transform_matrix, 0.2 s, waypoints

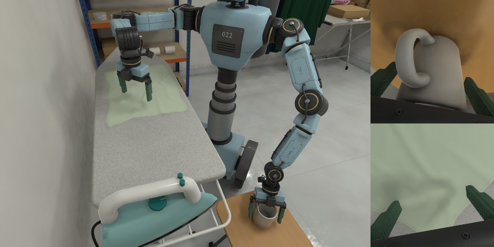R 514 -206 931, 0 0 -100, 0 100 0, 110. L 509 395 496, 47 15 -87, -31 95 0, 110. Camera 1042 282 1379, -67 -35 -65, -47 88 1
right matrix: -1.000 0.000 0.000 0.514 0.000 1.000 0.000 -0.206 0.000 0.000 -1.000 0.931; gripper: 0.110
left matrix: -0.826 -0.308 0.473 0.509 -0.269 0.951 0.151 0.395 -0.496 -0.002 -0.868 0.496; gripper: 0.110

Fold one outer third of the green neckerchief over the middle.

left matrix: -0.826 -0.309 0.472 0.501 -0.270 0.951 0.151 0.392 -0.496 -0.003 -0.868 0.513
